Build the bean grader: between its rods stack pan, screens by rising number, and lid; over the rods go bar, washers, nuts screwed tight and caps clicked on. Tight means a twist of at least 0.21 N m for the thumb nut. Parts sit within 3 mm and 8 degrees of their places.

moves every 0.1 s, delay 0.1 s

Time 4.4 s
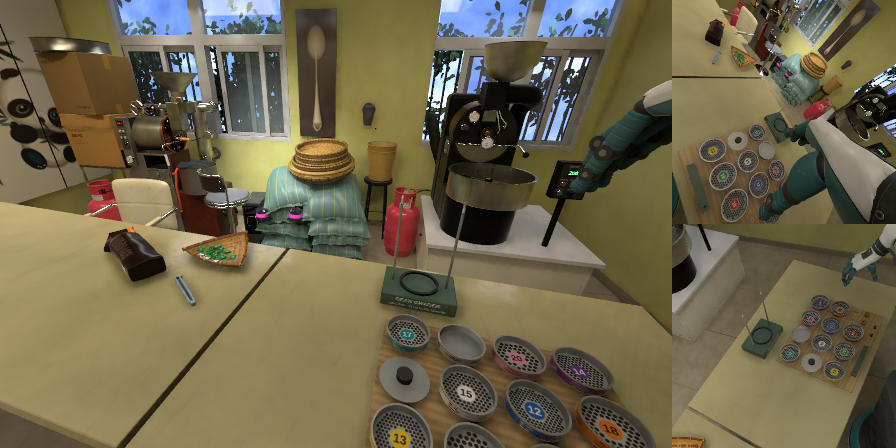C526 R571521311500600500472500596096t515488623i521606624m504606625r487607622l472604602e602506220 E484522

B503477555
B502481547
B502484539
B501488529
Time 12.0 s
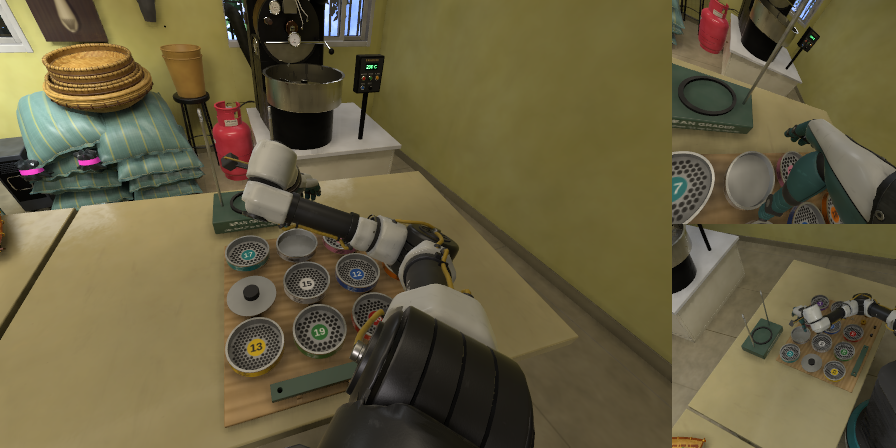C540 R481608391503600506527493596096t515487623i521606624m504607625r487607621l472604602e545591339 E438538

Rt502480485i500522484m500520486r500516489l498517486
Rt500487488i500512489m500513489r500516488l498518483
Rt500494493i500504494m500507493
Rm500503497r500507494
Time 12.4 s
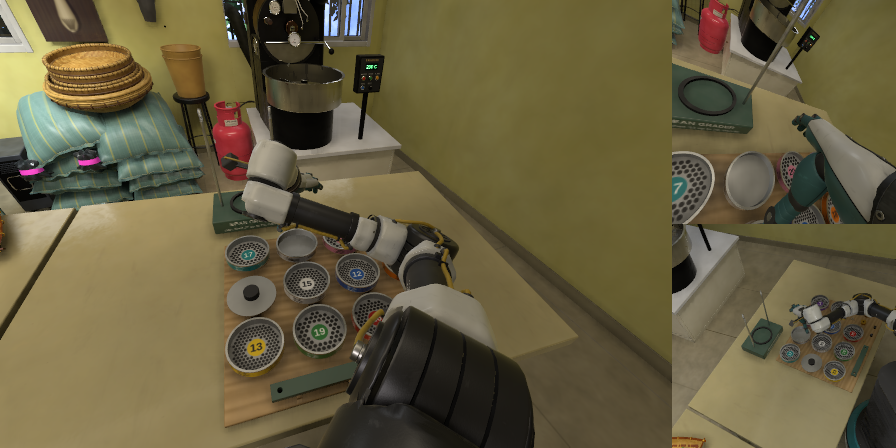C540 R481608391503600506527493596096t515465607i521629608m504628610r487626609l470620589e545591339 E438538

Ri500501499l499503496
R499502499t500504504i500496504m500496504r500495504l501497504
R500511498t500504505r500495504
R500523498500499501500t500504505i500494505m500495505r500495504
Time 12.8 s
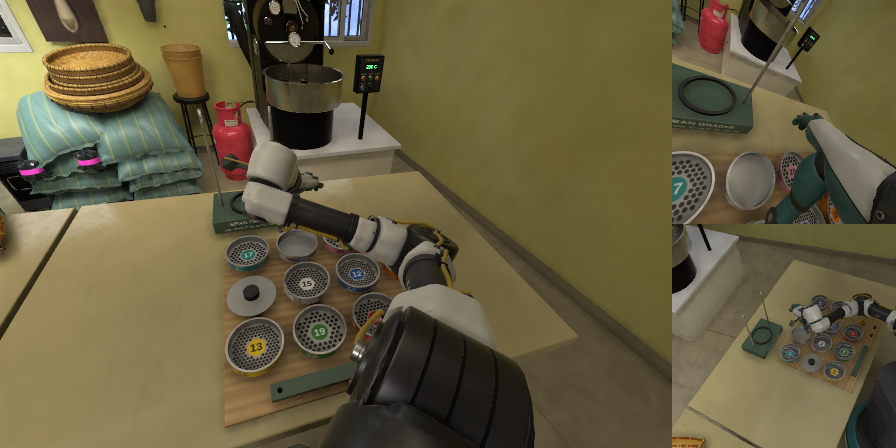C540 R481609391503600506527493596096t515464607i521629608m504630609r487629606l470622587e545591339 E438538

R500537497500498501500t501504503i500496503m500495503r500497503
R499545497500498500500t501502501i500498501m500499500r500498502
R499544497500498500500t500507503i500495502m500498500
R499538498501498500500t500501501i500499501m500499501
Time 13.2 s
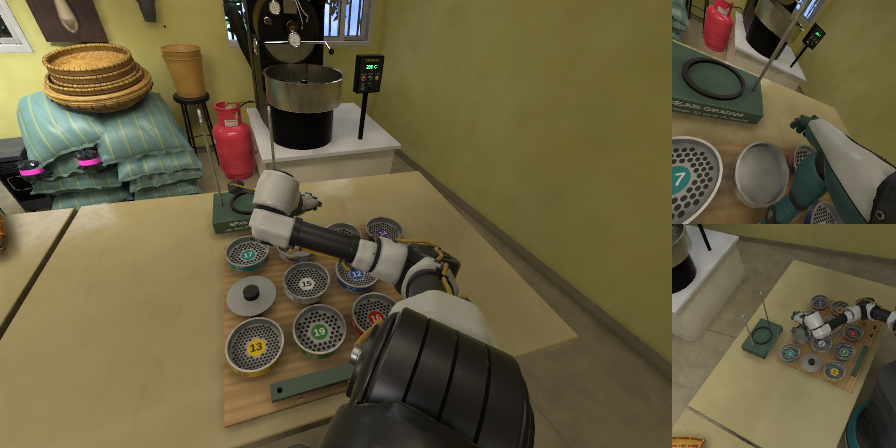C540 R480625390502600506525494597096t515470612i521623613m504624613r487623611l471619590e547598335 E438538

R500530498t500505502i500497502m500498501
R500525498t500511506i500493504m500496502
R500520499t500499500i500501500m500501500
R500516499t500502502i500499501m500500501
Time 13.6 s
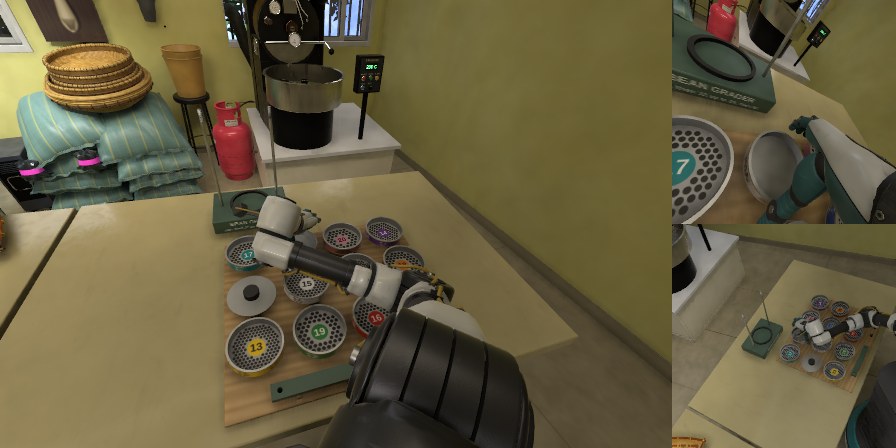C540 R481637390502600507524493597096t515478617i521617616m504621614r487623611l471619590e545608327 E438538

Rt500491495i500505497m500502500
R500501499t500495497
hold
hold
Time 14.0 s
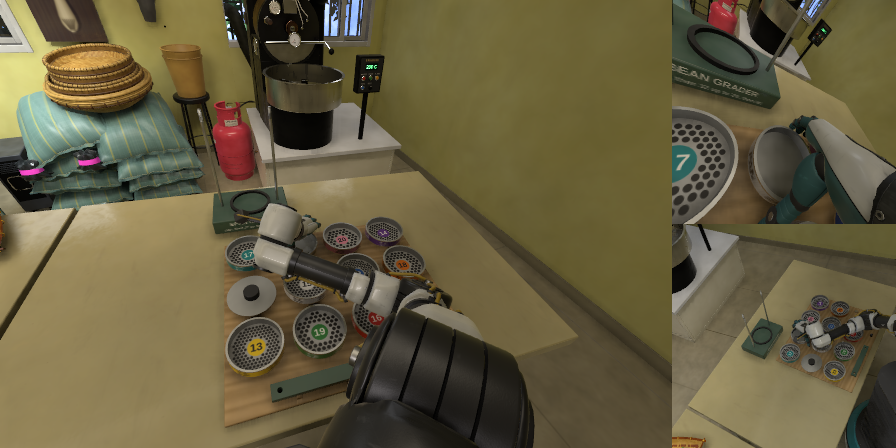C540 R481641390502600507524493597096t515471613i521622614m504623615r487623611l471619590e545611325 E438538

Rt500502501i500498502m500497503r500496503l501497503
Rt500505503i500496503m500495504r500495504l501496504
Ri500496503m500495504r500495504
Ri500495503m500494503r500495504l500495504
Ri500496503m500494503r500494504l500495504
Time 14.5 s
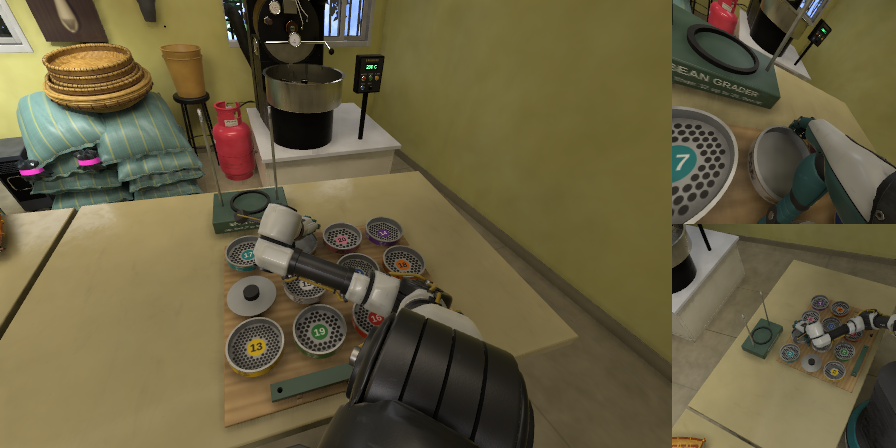C540 R481641390502600507524493597096t515475616i521619616m504619618r488619615l472616593e545611325 E438538

Rt500501501i500496503m500495503r500494504l500495504
Rt500502501i500502499m500496503r500494503l500495504
Rt500504502m500496503r500494503l500495504
Rt500504502m500495503r500494502l500496503
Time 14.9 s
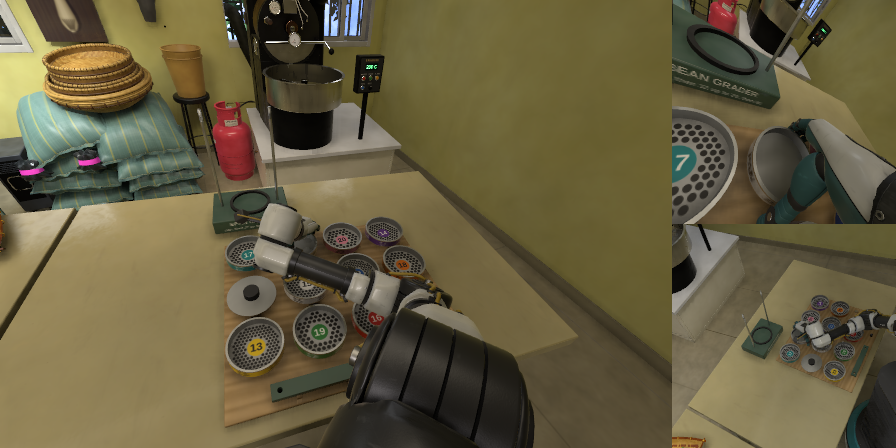C540 R481640390502600507524493597096t515477617i521615619m504613622r488612619l472610598e545611325 E438538

Rt500504502m500499500r500495502l500494504
Rt500503502m500501499r500496501l500495503
Rt500504503r500494500l500496503
Rt500504502r500495500l500497502
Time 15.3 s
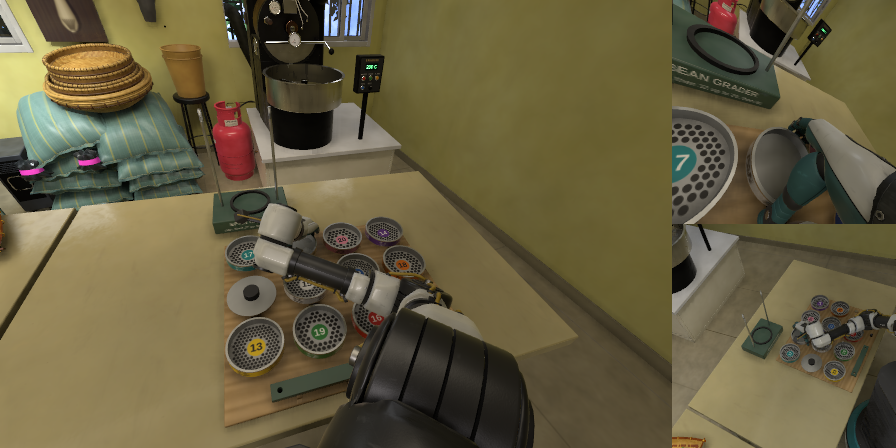C540 R481640390502600507524493597096t515482620i521618616m504611623r488606622l472603603e545611325 E438538

Rt500505503r499500500
Rt500506501i500497501m500498500r500506499l500506496
Rt500511503i500494503m500496501
Rt500516503i500492503m500494501r501502500
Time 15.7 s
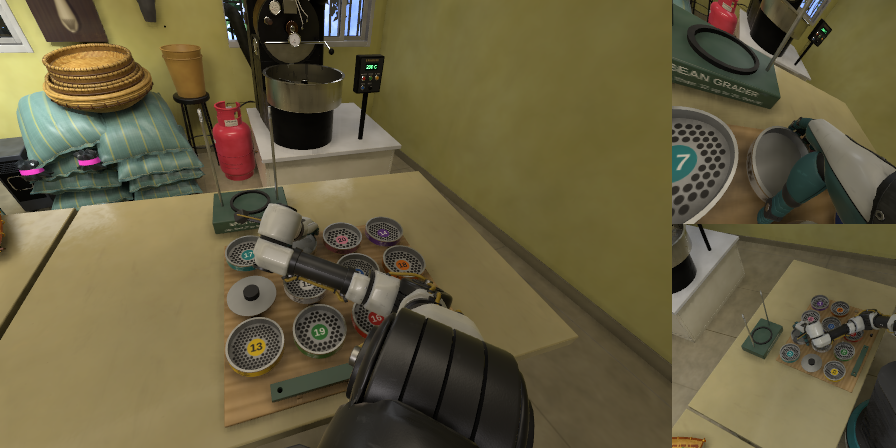C540 R481640390502600507524493597096t515483621i521618617m504612622r487606621l472601604e545611325 E438538

Rm500493502r500499500l500502499
Rt499510502i500495502m500492502
hold
Rr500502500
hold
R500495499r501500500l500499500
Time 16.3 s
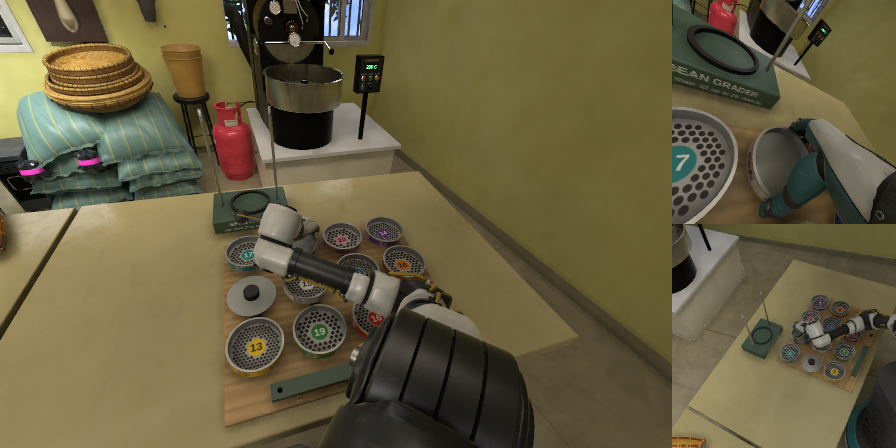C540 R481640390502600507524493597096t516490623i521613619m504611623r487608620l472607601e545611325 E438538

R500486499r500498501
R499473500
R495460501500498500500
R487456505500495500500
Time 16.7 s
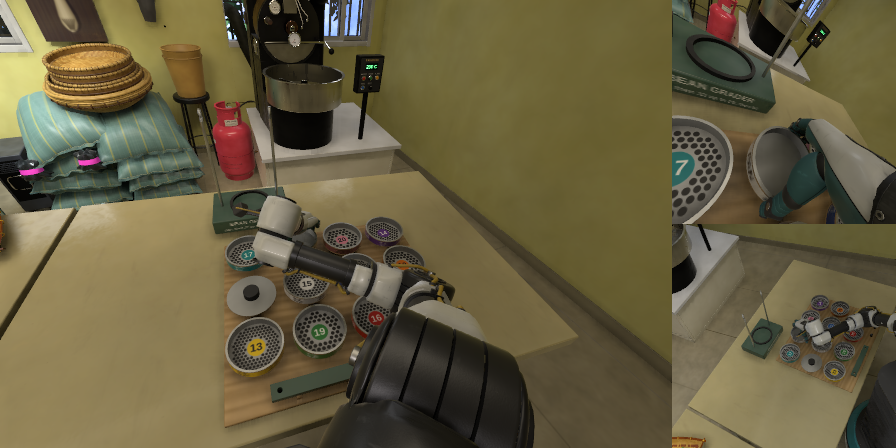C540 R481634391502600507524493597096t515490623i521613619m504611623r487607621l472606601e545608327 E438538

R472464514500490500500
R458477522500486500500
R451486527500482500500
R451488529501480500500
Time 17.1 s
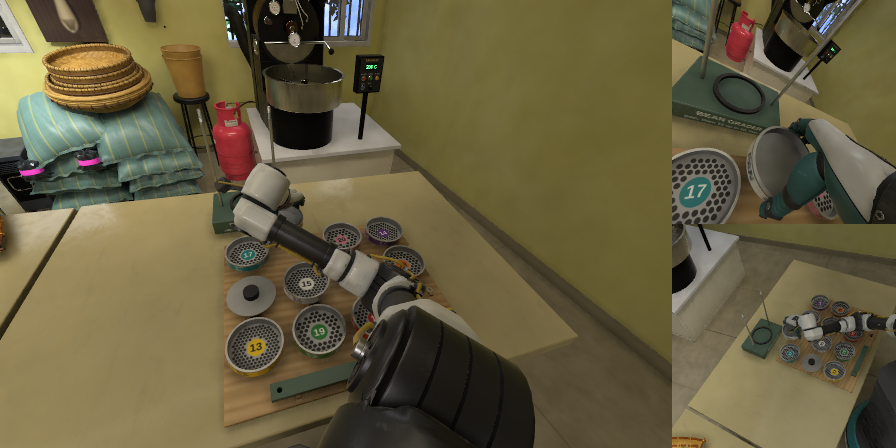C540 R471623396501600506512494599096t515490623i521613619m504611623r487607621l472606601e532608331 E438538

R453490530501480500500
R456491533501481500500t499510502m501492502l500500501
R463494538501483500500
R471497543501486501500
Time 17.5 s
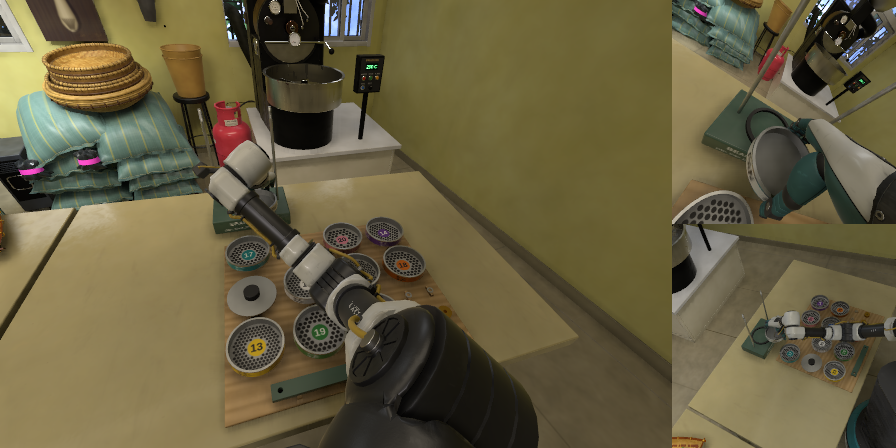C540 R452619408500600506485494599096t515490623i521613619m504611623r487607621l472606601e509608331 E438538

R479500545501492501500
R486503541502497501500
R493509526502499500500
R498512511
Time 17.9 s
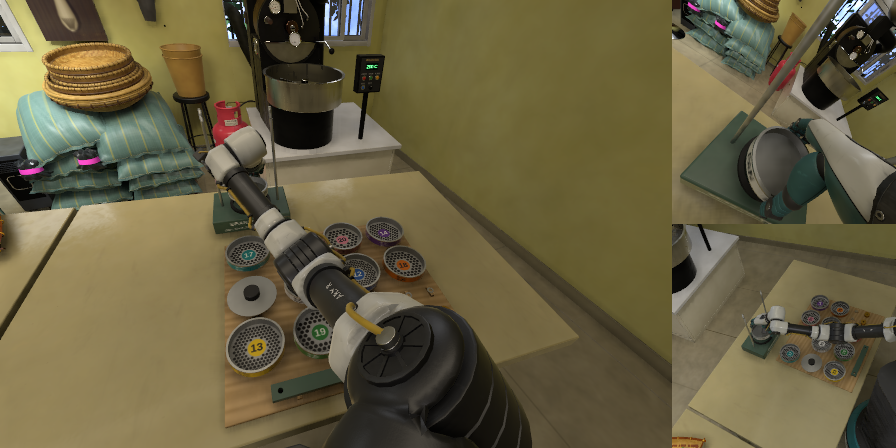C540 R443620427498600506472494596096t515490623i521613619m504611623r487607621l472606601e494597335 E438538

R500508502
hold
hold
hold
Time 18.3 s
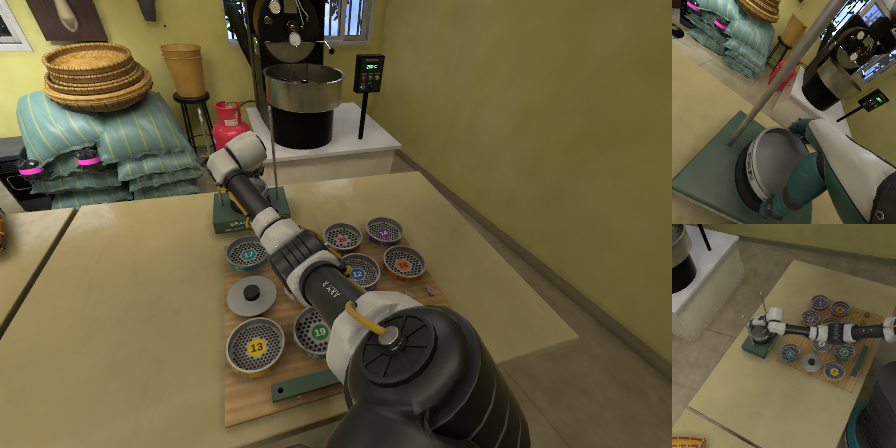C540 R442623429498600507472493596096t515490623i521613619m504611623r487607621l472606601e491595335 E438538

hold
hold
hold
R502497498t501509502i499495502
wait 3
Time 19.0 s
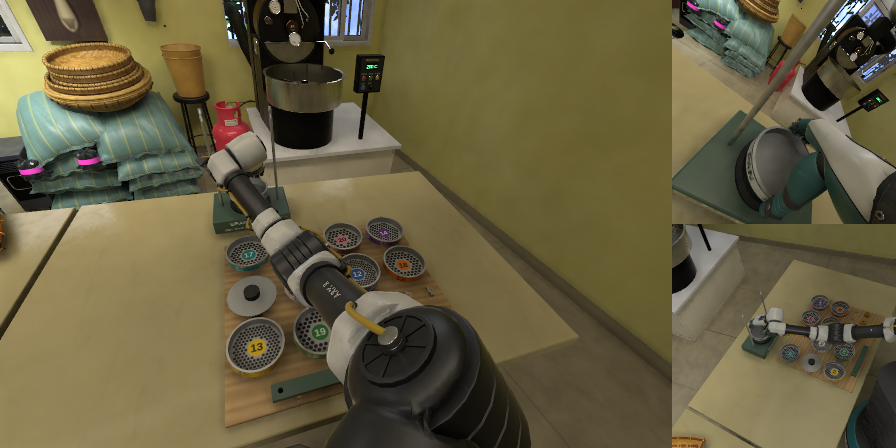C540 R442623429499600507472493596096t516490623i521613619m504611624r487607621l472606601e492596335 E438538

R501501498
R502505497501500500500
R501507497
R501506498t499510502
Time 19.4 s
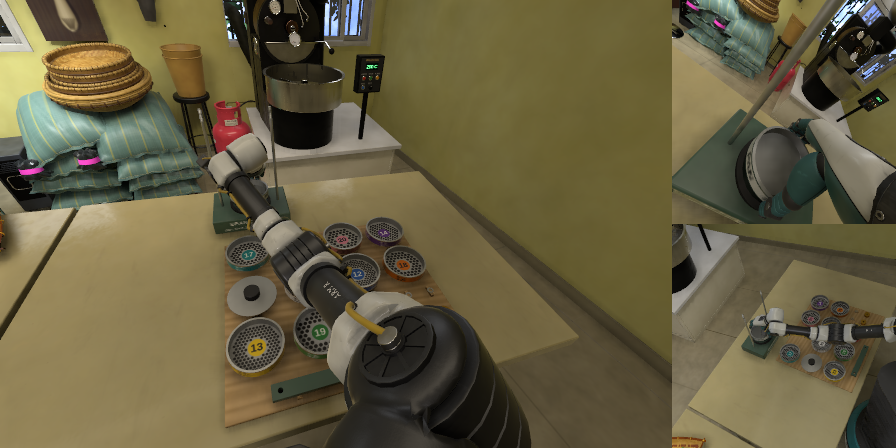C540 R443625429499600507472493596096t516490623i521613619m504611624r487607621l472606601e492596335 E438538

R500506498
R501505498
R501502498
hold
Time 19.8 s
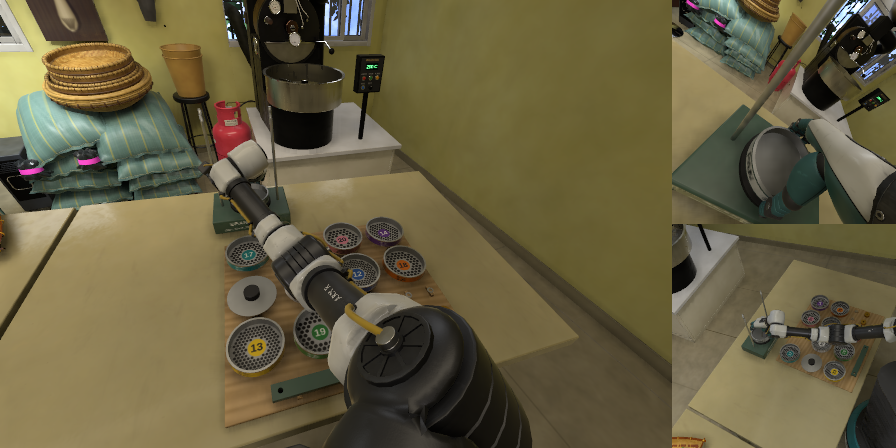C540 R443628428499600507472493596096t516490623i521613619m504611624r487607621l472606601e493598334 E438538

R501499498501500500500
hold
hold
R500499499t498509502m501492501
hold
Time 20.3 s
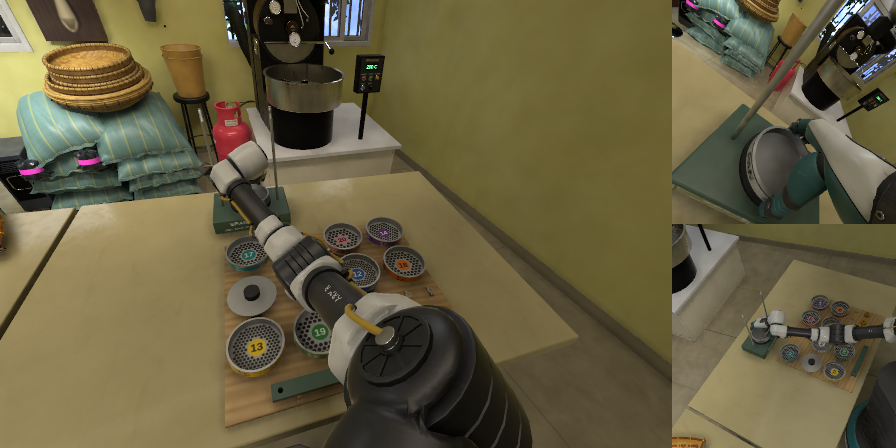C540 R443628429499600508472492596096t516490623i521613619m504611624r487607621l472606601e493598334 E438538

hold
Rt499505501i500498501m501496501
R501498498t500501500i500501500m500501500
Rt500498499i500503498m500503499r500502499l500502498
Rt500495498i500504497m500504497r500505497l500504497
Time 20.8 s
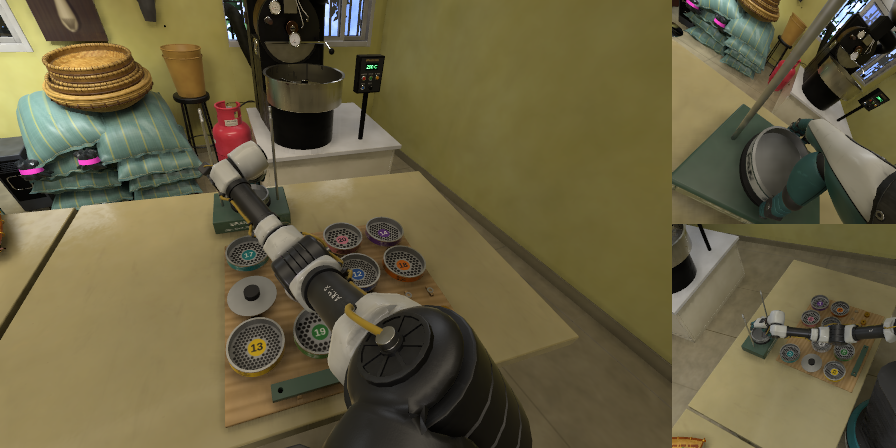C540 R443628429499600508472492596096t516489622i521614619m504612623r487607621l472606601e492598334 E438538

R500490498t500490496i500511491m500512491r500511493l500511491
R500480496t500483490i500509494l500510492
R503471487t503487492i500503498m500507494r500508494l499509492
R506471474500499500500t500492495i500499502r500507495
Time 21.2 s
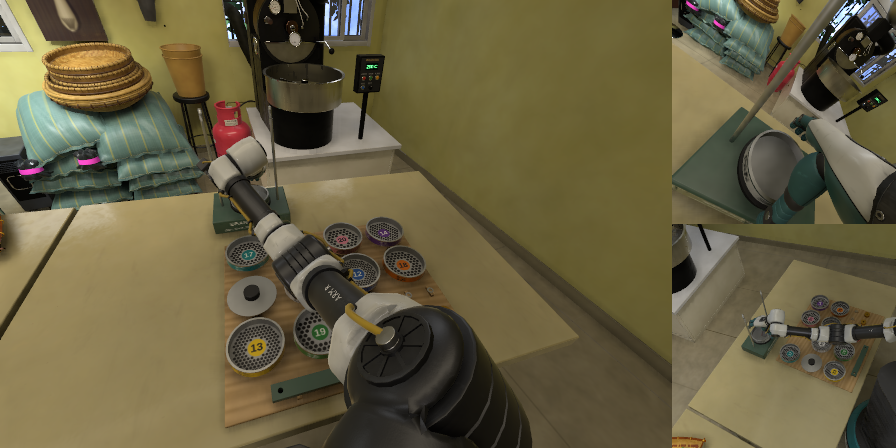C540 R443624428499600508472492596096t516476617i521624612m504623615r487617615l472616593e493598334 E438538

R512480460500498500500t499497498
R518489451500498500500
R527496451
R534498458499499500500
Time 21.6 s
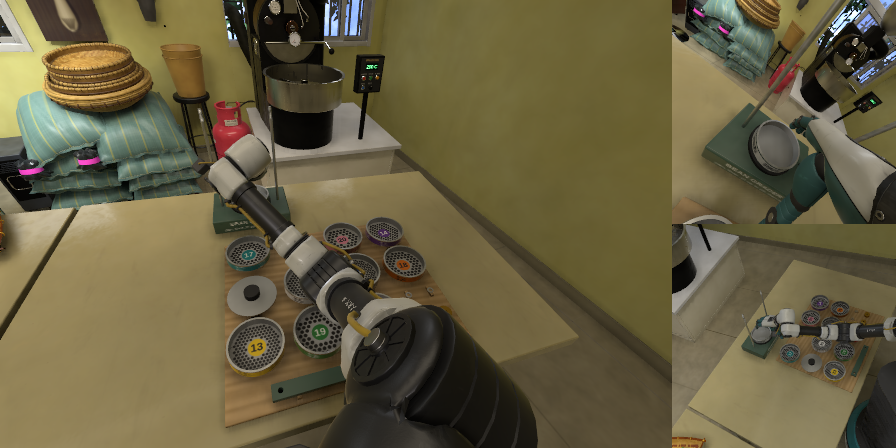C540 R447618415498600509470491595096t516471613i521622614m504623614r487623611l471619590e505605333 E438538

R539499465499500500500
R539500471499501500500
R532499478499502500500
R524499484
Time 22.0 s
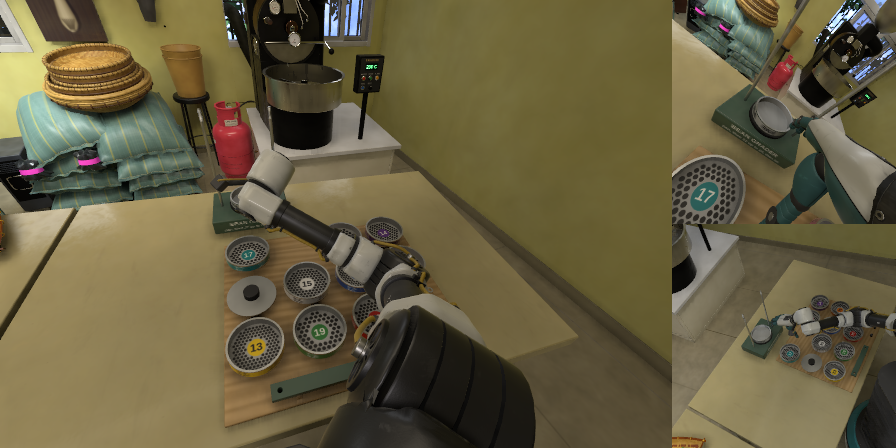C540 R461618401498600509471490595096t515471613i521622614m504623614r487623611l471619590e534603335 E438538

R513499490
hold
R500498498
R500498499499500500500
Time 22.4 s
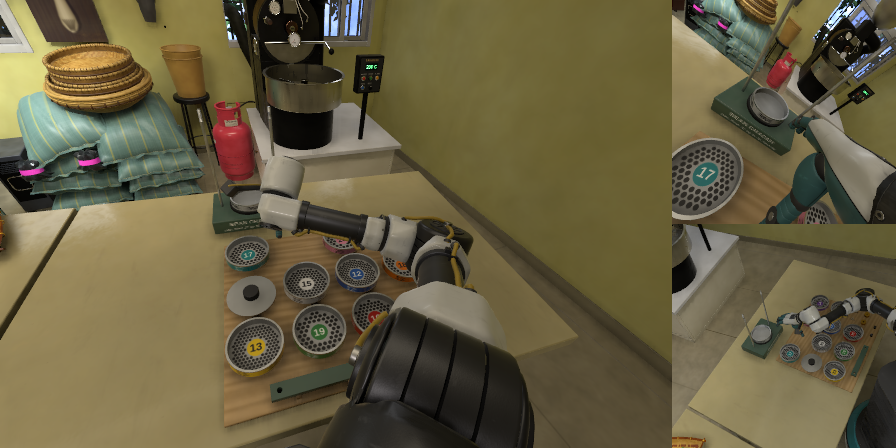C540 R467618397498600509472491596096t515471613i521622614m504623614r487623611l471619590e550587339 E438538

hold
hold
hold
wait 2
R499499500
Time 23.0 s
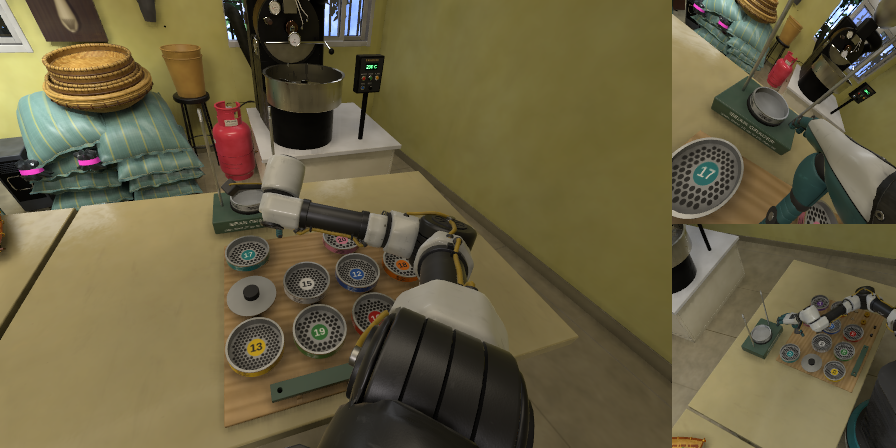C540 R467618396498600508472492596096t515471613i521622614m504623614r487623611l471619590e551585340 E438538

R498499500
hold
hold
hold
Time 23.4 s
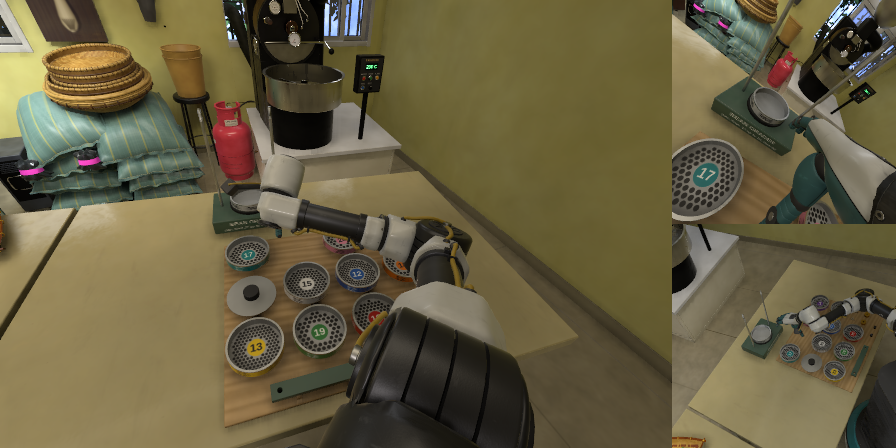C540 R467618397498600508472492596096t515471613i521622614m504623614r487623611l471619590e550588339 E438538

R500497499
R500493499e501495500
R500486499e498495498
R500479499e496493495
R500473498e495490495
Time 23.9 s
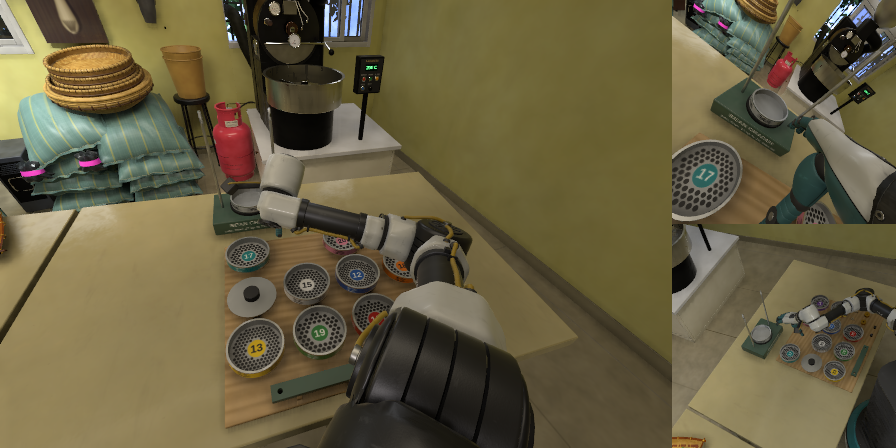C540 R467618397498600508472492596096t515471613i521622614m504623614r487623611l471619590e549588339 E438538

R500471498e495486496
R500474499e495487496
R500477499e495488495
R500476499e495486495
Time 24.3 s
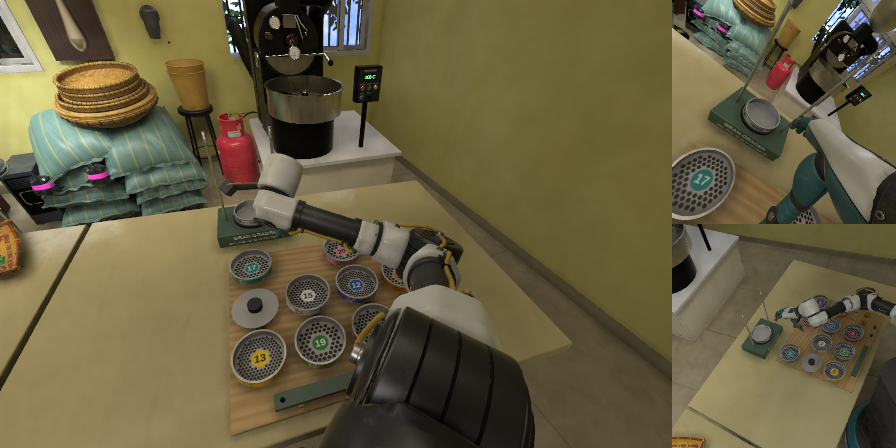C540 R464616398498600508472492596096t515471613i521622614m504623614r487623611l471619590e544593339 E438538

R499475499e495484495
R499475499e496483496
R499476499e497482497
R500477499e498482497
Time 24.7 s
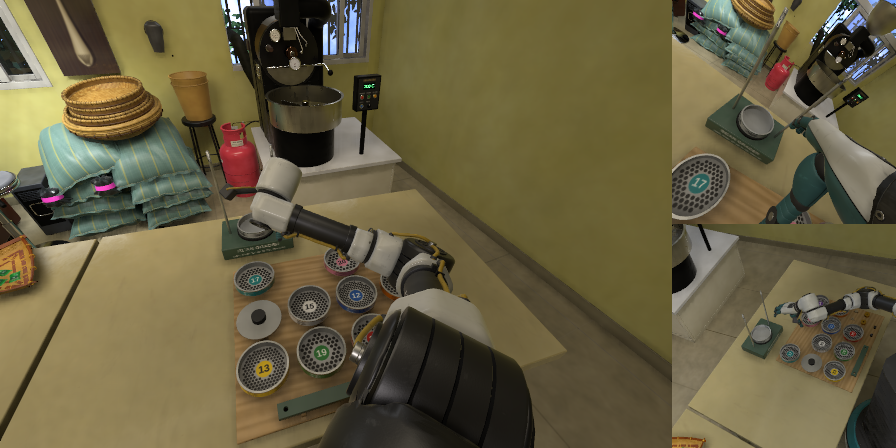C539 R461617400498600508472492596096t515471613i521622614m504623614r487623611l471619590e539597338 E438538

R500477499e498481497
R500478499e498480497
R499477499e499479498
R499478498e499480498
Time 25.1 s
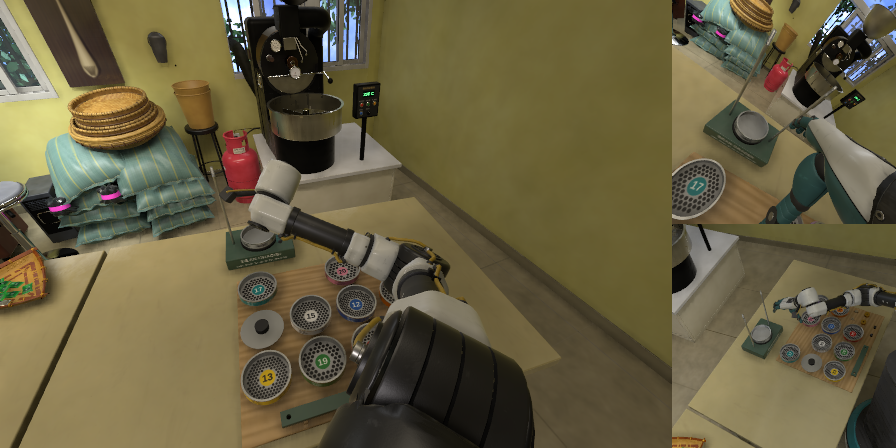C539 R460617400498600508472492596096t515471613i521622614m504623614r487623611l471619590e536599338 E438538

R499481498e499481498
R500487499e500485497
R500493499
hold
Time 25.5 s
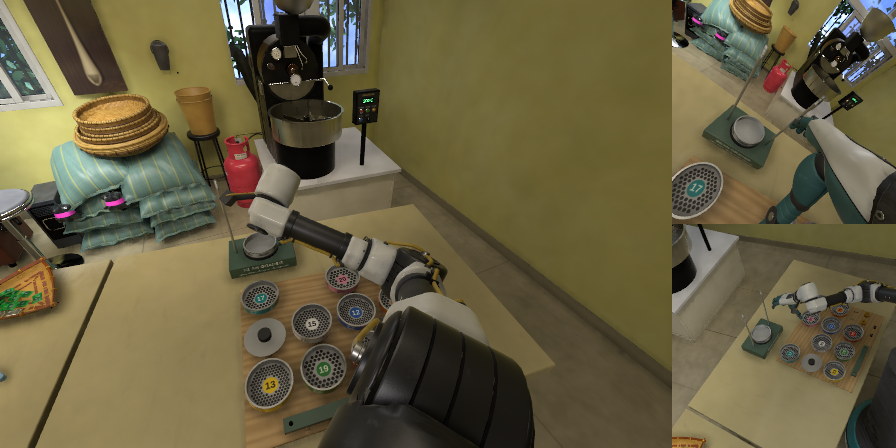C538 R459619401498600508472492596096t515471613i521622614m504623614r487623611l471619590e535601337 E438538

hold
hold
hold
hold
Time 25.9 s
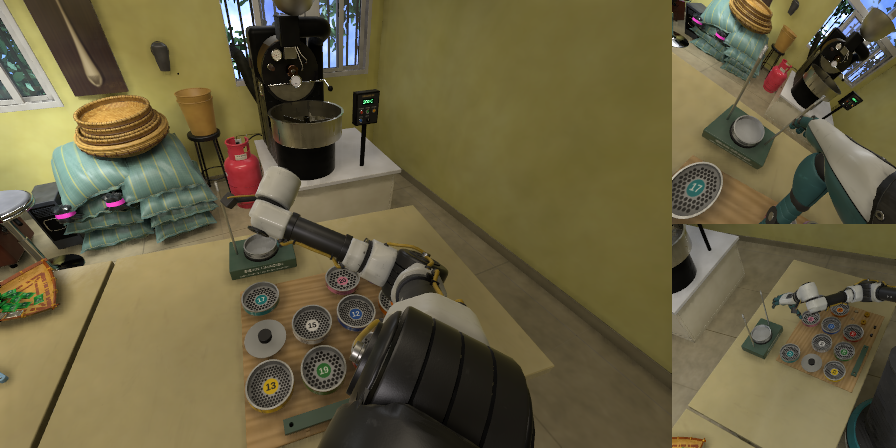C538 R459620401498600508472492596096t515471613i521622614m504623614r487623611l471619590e535601337 E438538

B498498500
B491493499
B483488497
B479484496
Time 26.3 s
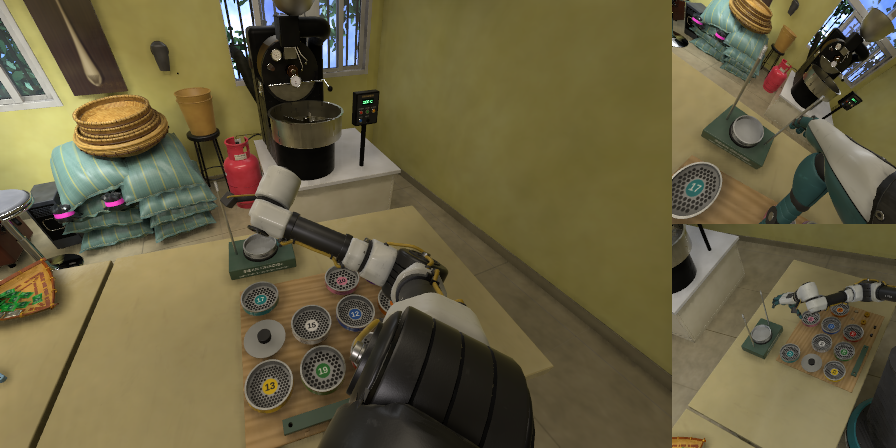C538 R460620401499600508472492596096t515471613i521622614m504623614r487623611l471619590e537601338 E438538

B479484496
B483488497
B492494499
hold
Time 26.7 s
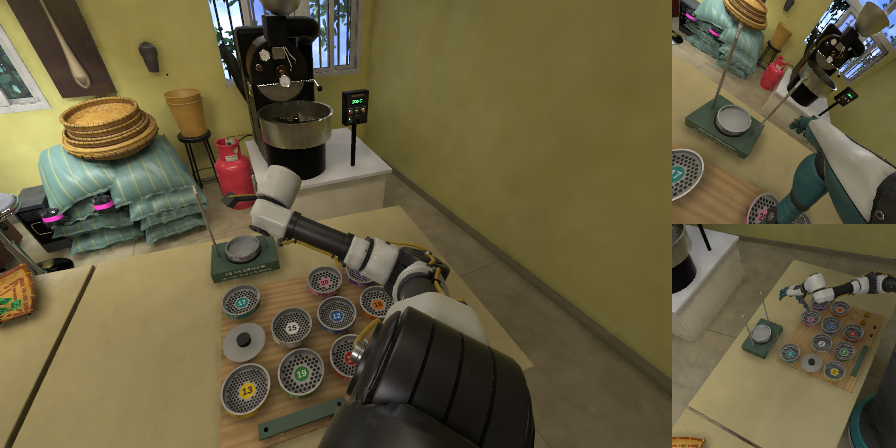C539 R459620401498600508472492596096t515471613i521622614m504623614r487623611l471619590e533601337 E438538

hold
hold
hold
hold
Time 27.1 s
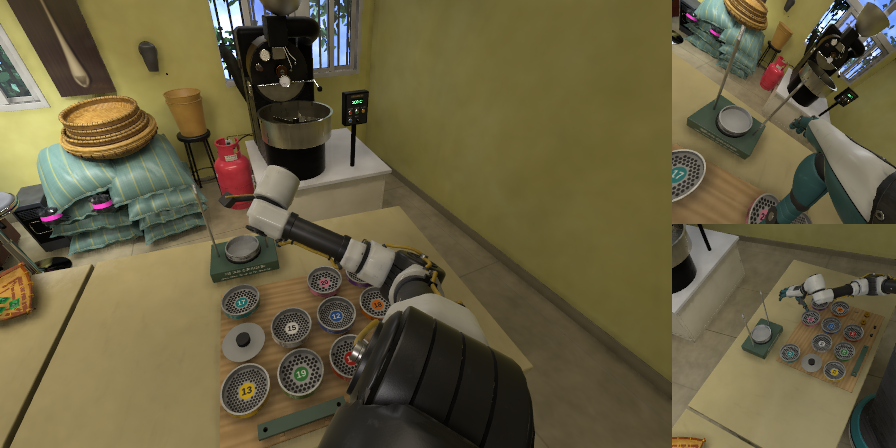C538 R459619400498600508472492596096t515471613i521622614m504623614r487623611l471619590e536602337 E438538

hold
hold
hold
hold
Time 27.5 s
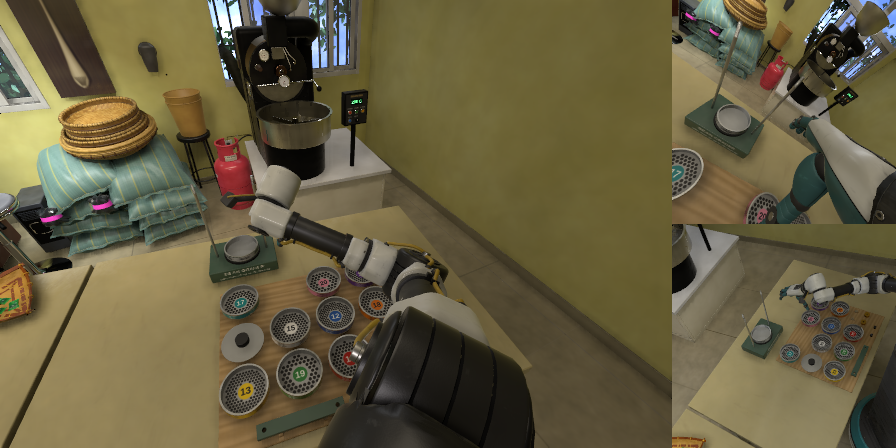C538 R459620401498600508472492596096t515471613i521622614m504623614r487623611l471619590e535601337 E438538

hold
R505506494500502500500
R513514489500505500500
R522524483500509500500
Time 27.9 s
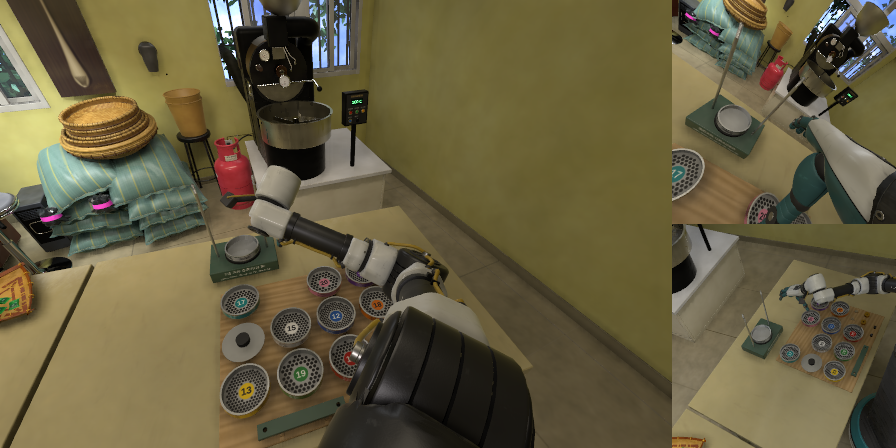C538 R460620400498600508473492596096t515471613i521622614m504623614r487623611l471619590e537601337 E438538

R528532478500511500500
R531537474499512500500
R532538473499512500500
R533540472499513500500
